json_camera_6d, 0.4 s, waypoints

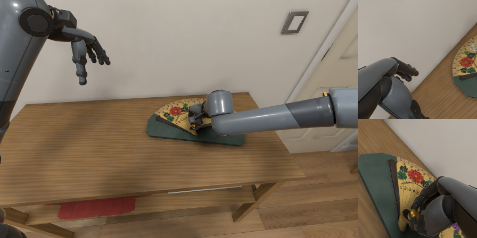R 70 24 668, 0 70 71, -35 -67 66, 8, tips 16 34 123, 25 62 125, 6 54 122, -14 43 57. L -249 -145 458, 0 70 71, -14 70 -70, 96, tips 17 13 122, 29 -106 123, 6 -107 125, -18 -107 121. Base. Head 8 45. Camera 569, 0 -70 -71
{"right": {"position": [0.070, 0.024, 0.668], "rotation": [-0.936, 0.253, -0.244, -0.351, -0.667, 0.657], "gripper": 0.008, "thumb": [0.016, 0.034, 0.123], "index": [0.025, 0.062, 0.125], "middle": [0.006, 0.054, 0.122], "ring": [-0.014, 0.043, 0.057]}, "left": {"position": [-0.249, -0.145, 0.458], "rotation": [0.989, 0.103, -0.102, -0.145, 0.704, -0.696], "gripper": 0.096, "thumb": [0.017, 0.013, 0.122], "index": [0.029, -0.106, 0.123], "middle": [0.006, -0.107, 0.125], "ring": [-0.018, -0.107, 0.121]}, "base": [0.000, 0.000, 0.000], "head": [0.145, 0.791]}

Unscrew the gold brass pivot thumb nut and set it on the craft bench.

{"right": {"position": [0.071, 0.025, 0.667], "rotation": [-0.779, 0.446, -0.440, -0.626, -0.550, 0.552], "gripper": 0.000, "thumb": [0.017, 0.045, 0.120], "index": [0.024, 0.050, 0.121], "middle": [0.006, 0.054, 0.123], "ring": [-0.013, 0.043, 0.057]}, "left": {"position": [-0.249, -0.146, 0.458], "rotation": [0.990, 0.102, -0.102, -0.144, 0.704, -0.696], "gripper": 0.096, "thumb": [0.017, 0.013, 0.122], "index": [0.029, -0.106, 0.123], "middle": [0.006, -0.107, 0.125], "ring": [-0.018, -0.107, 0.121]}, "base": [0.000, 0.000, 0.000], "head": [0.145, 0.791]}
